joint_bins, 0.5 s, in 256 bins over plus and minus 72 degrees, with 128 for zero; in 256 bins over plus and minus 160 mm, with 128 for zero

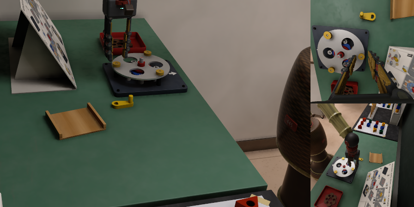R joints 24 37 24 65 0 53 61, 688 -288 108, 1 0 -100, 100 9 1, 40. Torso joints 255. Camera 1029 952 693, -31 -80 -51, -95 31 9

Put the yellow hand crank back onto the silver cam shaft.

115 125 129 131 128 127 49 78 128
